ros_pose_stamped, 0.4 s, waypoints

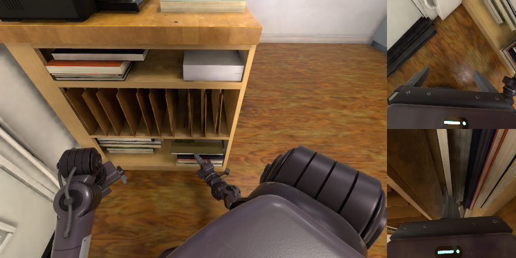R 472 -431 187, 97 -25 -1, -1 0 -100, 0. L 478 -25 391, 17 1 -98, 1 -100 -1, 110. Head -44 46. Camera 110 -57 936, 50 -48 -72, -69 -72 0
right_pose: {position: {x: 0.4721, y: -0.4311, z: 0.1868}, orientation: {x: -0.436, y: 0.560, z: -0.559, w: 0.429}}
right_gripper: {position: 0.0000}
left_pose: {position: {x: 0.4782, y: -0.0254, z: 0.3913}, orientation: {x: -0.996, y: -0.002, z: -0.088, w: 0.003}}
left_gripper: {position: 0.1100}
head: {pan: -0.767, tilt: 0.805}

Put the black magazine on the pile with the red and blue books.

right_pose: {position: {x: 0.4853, y: -0.4436, z: 0.1866}, orientation: {x: -0.436, y: 0.560, z: -0.558, w: 0.429}}
left_pose: {position: {x: 0.4781, y: -0.0254, z: 0.3914}, orientation: {x: -0.996, y: -0.002, z: -0.088, w: 0.003}}
